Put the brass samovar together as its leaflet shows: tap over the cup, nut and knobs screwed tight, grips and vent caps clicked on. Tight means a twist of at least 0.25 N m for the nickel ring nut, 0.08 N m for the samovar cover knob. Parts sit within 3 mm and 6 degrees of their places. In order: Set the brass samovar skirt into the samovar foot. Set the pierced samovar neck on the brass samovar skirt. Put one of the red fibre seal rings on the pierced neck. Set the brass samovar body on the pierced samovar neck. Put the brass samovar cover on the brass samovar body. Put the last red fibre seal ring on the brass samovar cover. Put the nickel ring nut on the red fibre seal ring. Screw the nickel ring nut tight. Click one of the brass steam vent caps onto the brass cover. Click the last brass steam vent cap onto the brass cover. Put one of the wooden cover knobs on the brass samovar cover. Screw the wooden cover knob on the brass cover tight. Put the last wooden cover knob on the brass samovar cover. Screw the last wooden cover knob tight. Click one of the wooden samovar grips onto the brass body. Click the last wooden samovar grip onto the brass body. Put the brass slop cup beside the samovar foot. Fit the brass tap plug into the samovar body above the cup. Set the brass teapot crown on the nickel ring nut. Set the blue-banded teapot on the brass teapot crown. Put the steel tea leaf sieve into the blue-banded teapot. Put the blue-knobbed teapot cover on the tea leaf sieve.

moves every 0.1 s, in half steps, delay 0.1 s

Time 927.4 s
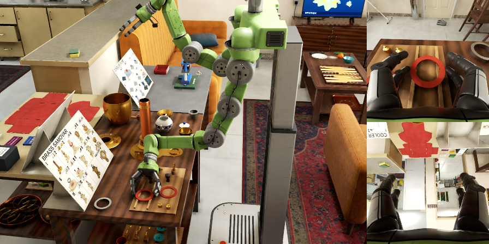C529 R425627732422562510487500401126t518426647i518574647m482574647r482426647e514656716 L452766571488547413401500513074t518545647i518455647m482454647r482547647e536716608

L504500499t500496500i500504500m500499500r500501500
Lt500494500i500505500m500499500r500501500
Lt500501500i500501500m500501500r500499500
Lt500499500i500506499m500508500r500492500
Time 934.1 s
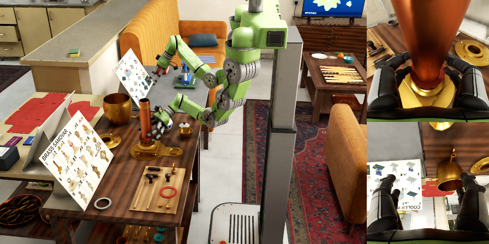C529 R452713773449585509482500402126t518426647i518574647m482574647r482426647e542697726 L446748667430546446439500579057t518537647i518464647m482456647r482544647e538708637

hold
Rt500499499i500502499m500502499r500498499
Rt500492496i500508496m500508496r500492496
Rt500482489i500518490m500518490r500482490
Rt500477484i500524485m500524485r500476485
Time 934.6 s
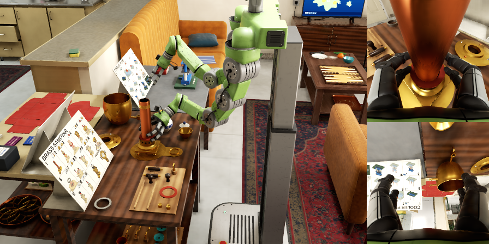C529 R452713773449585509482500402126t518417642i518582643m482582643r482418643e542696726 L446748667430546446439500579057t518537647i518464647m482456647r482544647e538708637

Rt500481485i500521486m500521486r500479486
Rt500490491
hold
hold
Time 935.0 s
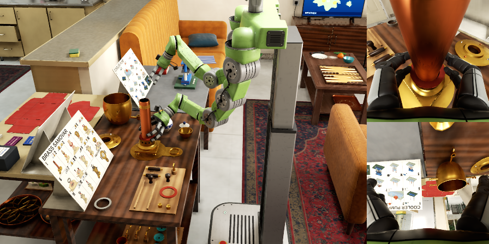C529 R452713773449585509482500402126t518399627i518602629m482602629r482398629e542696726 L446748667430546446439500579057t518537647i518464647m482456647r482544647e538708637

hold
Lt500507500i500492500m500539491r500461491
L504500497t500513500i500487500m500533493r500466493
Lt500515500i500485500m500529495r500471495
Lm500528496r500472496
Lm500526497r500474497
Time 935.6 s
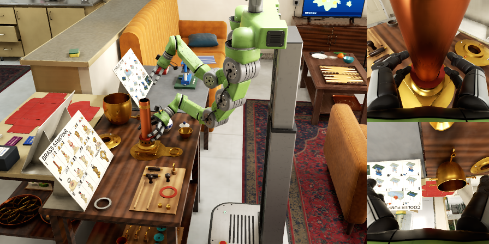C529 R452713773449585509482500402126t518399627i518602629m482602629r482398629e542697726 L446748667430546446439500579084t518551647i518450647m482456647r482544647e538708637

L506496499t500499500i500501500m500527496r500473496
L513486504t500503500i500496500m500520499r500479499
L524474510t500509500i500490500m500512502r500487501
L538454522t500510500i500489500m500507503r500492503
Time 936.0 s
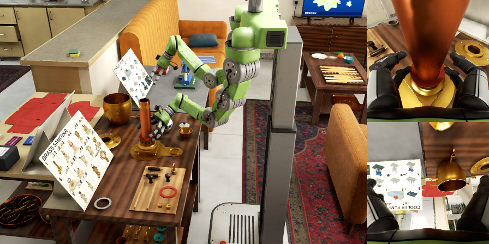C529 R452713773449585509482500402126t518399627i518602629m482602629r482398629e542697726 L448747667430546446439500579092t518554647i518446647m482456647r482544648e539708637

L547440529m500504502r500496502
L547428527m500498501r500502501
L537420518m500486499r500515499e488486528
Re473492510 L524404508m500480497r500520497e482486529
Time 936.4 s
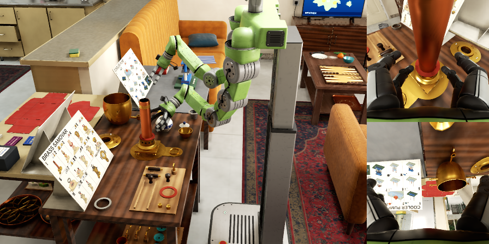C529 R452713774449585509482500402126t518399627i518602629m482602629r482398629e542697726 L456733673429546447440499580109t518562647i518437647m482458650r482542650e542708639

L514390502m500483497r500518497
L510382496m500489498
L507382493
L504390485505496503500
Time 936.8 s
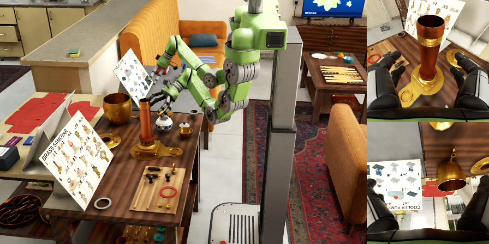C529 R452713773449585509482500402126t518399627i518602629m482602629r482398629e542697726 L458709674429547447440500580109t518562647i518437647m482439647r482562647e541704643

L500406474513492504500
L490438451526484508500
L481474430539476514500
L472502409551470516500
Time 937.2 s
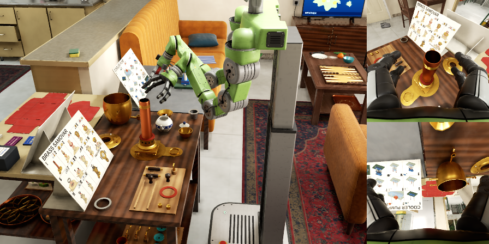C529 R452713774449585509482500402126t518399627i518602629m482602629r482398629e542697726 L457692666431551448434485573110t518563647i518437647m482438647r482562647e537702642

L468516398560466519500
L469522393564464518500
L469524391564464518500
L469522393564464518500
